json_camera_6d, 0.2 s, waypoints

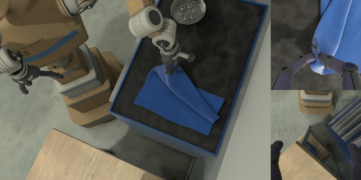R -352 -23 930, 15 27 95, 92 -39 -3, 126, tips 0 -74 146, 0 74 147. L 152 -91 924, 29 32 90, -43 89 -18, 1, tips 0 11 143, 0 -7 142. Camera 1947, -15 -27 -95
{"right": {"position": [-0.352, -0.023, 0.930], "rotation": [-0.367, -0.880, 0.302, 0.919, -0.394, -0.032], "gripper": 0.126, "thumb": [0.000, -0.074, 0.146], "index": [0.000, 0.074, 0.147]}, "left": {"position": [0.152, -0.091, 0.924], "rotation": [0.857, 0.337, -0.390, -0.428, 0.887, -0.175], "gripper": 0.001, "thumb": [0.000, 0.011, 0.143], "index": [0.000, -0.007, 0.142]}}

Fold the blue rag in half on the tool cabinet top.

{"right": {"position": [-0.352, -0.023, 0.930], "rotation": [-0.367, -0.880, 0.302, 0.919, -0.393, -0.031], "gripper": 0.126, "thumb": [0.000, -0.074, 0.146], "index": [0.000, 0.074, 0.147]}, "left": {"position": [0.135, -0.078, 0.914], "rotation": [0.782, 0.470, -0.409, -0.563, 0.814, -0.142], "gripper": 0.000, "thumb": [0.000, -0.014, 0.129], "index": [0.000, 0.025, 0.121]}}
